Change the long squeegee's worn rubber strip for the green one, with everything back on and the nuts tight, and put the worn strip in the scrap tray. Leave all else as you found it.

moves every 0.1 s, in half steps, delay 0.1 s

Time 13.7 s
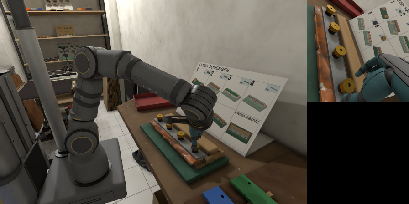C523 R529582359500600502539498592026t513513604i513566605m505537562e456517369

R500506502
R499512504500500502500
R499518504
R500520502
R502516500
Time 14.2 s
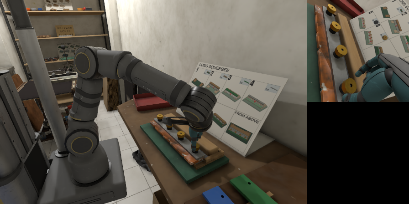C523 R529583359500600502539498592026t513513604i513566605m505537562e456517369

R502512500
hold
hold
hold
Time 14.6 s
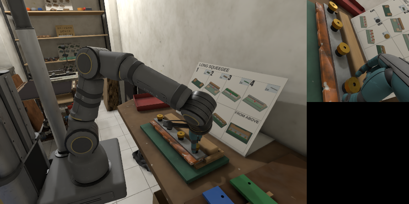C523 R529586359499600502539499592026t513513604i513566605m505537562e457518369

hold
R523498508
R544496518
R551498533
R539498545
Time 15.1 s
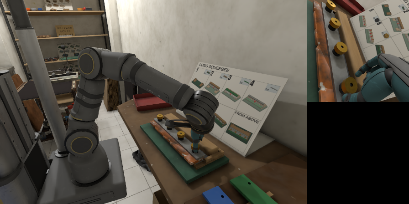C523 R531586360499600502539499592026t513513604i513566605m505537562e459519370

R513500553
R487500549500500498500
R466500533
R453498512
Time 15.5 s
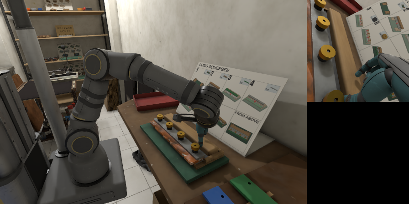C523 R535586368499600501539499592027t510512604i513566605m505537562e460519372

R454500486t504500501
R464502461t505497501
R489502449t504494501
R511502447t502491501
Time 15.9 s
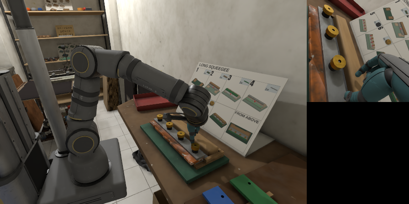C523 R529585369500600502539498592021t512518604i513566605m505537562e453516370

R535500463t497490501
R547500484t494492500
R546500514t491496500
R534500536t491502499
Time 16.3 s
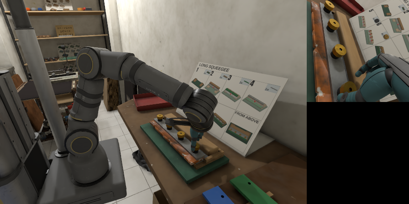C523 R531586362500600502539498592030t520508605i513566605m505537562e459518370

R507500550t494506499
R484500548t498507499
R460498532t501506500
R449498511t505505501
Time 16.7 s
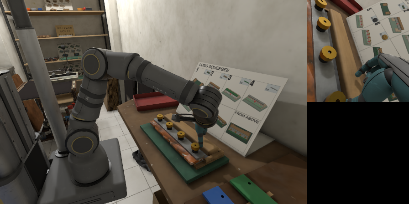C523 R535586368500600501539499592031t506508604i513566605m505537562e459519372

R450500483t508502501
R464504461t508499501
R491506448t506496501
R517504450t503495501
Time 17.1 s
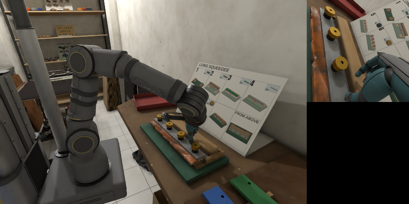C523 R527586368500600501539499592022t512517604i513566605m505537562e452516369

R540502466t500496500
R553500485t497497500
R553498513t495499500e546520518
R539498533t494503500
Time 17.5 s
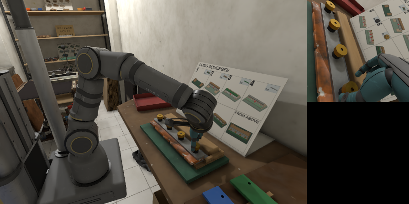C523 R531586362500600502539499592030t518508605i513566605m505537562e459518370

R514496547t495506500
R488498547t498508500
R466498533t501509500
R451498514
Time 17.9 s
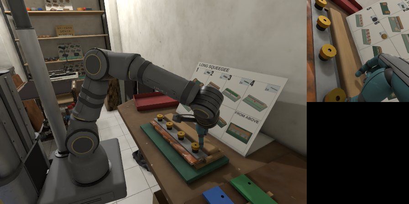C523 R535586367500600501539499592030t508508604i513566605m505537562e460519372

R452498485t507504500
R464498463t508498500
R489500447t507493501
R516502446t504489501
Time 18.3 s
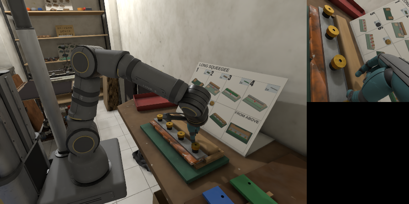C523 R529585369500600502538498592017t510522603i513566605m505537562e453517370

R539504460t499487501
R554504483t494488501
R551504513t491494500
R537502535t493498500
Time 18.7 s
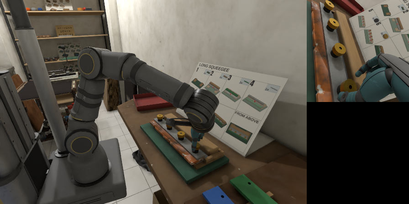C523 R532585361500600502539499592030t518509604i513566605m505537562e460519370

R510500546t495501500
R488496547t499503500
R466498531t501505500
R453498512t503505500
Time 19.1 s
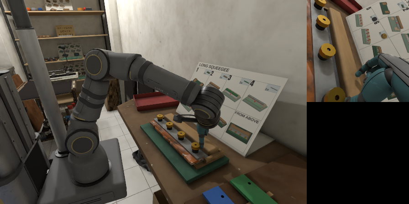C523 R536586366500600502539499592031t510508604i513566605m505537562e461519372

R452498485t507503501
R461498465t508499501
R484502451t507493501
R509504447t504488501
